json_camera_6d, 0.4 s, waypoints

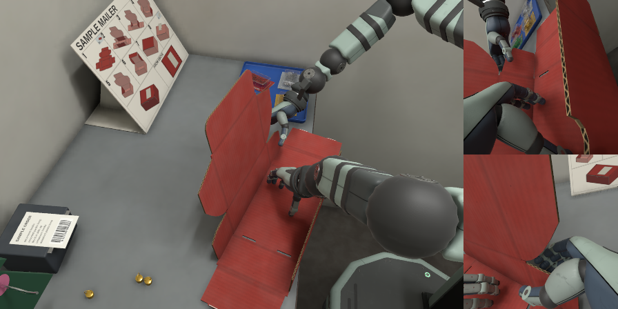R 101 -31 954, -10 95 -28, -94 1 35, 37, tips 13 15 104, 17 64 105, 3 64 105, -10 64 102. L 126 101 888, -21 70 69, 23 72 -66, 78, tips 14 8 103, 18 -75 107, 4 -90 106, -11 -90 102. Base. Camera 1504, 2 -68 -73
{"right": {"position": [0.101, -0.031, 0.954], "rotation": [-0.333, -0.299, -0.894, -0.938, 0.010, 0.347], "gripper": 0.037, "thumb": [0.013, 0.015, 0.104], "index": [0.017, 0.064, 0.105], "middle": [0.003, 0.064, 0.105], "ring": [-0.010, 0.064, 0.102]}, "left": {"position": [0.126, 0.101, 0.888], "rotation": [0.950, -0.021, 0.310, 0.230, 0.719, -0.656], "gripper": 0.078, "thumb": [0.014, 0.008, 0.103], "index": [0.018, -0.075, 0.107], "middle": [0.004, -0.090, 0.106], "ring": [-0.011, -0.090, 0.102]}, "base": [0.000, 0.000, 0.000]}

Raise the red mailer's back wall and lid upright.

{"right": {"position": [0.098, -0.031, 0.954], "rotation": [-0.349, -0.298, -0.888, -0.935, 0.041, 0.353], "gripper": 0.024, "thumb": [0.013, 0.022, 0.105], "index": [0.017, 0.057, 0.105], "middle": [0.003, 0.058, 0.105], "ring": [-0.010, 0.056, 0.102]}, "left": {"position": [0.151, 0.086, 0.903], "rotation": [0.979, 0.073, 0.192, 0.079, 0.730, -0.678], "gripper": 0.081, "thumb": [0.013, 0.010, 0.103], "index": [0.018, -0.088, 0.105], "middle": [0.004, -0.090, 0.105], "ring": [-0.010, -0.090, 0.102]}, "base": [0.000, 0.000, 0.000]}
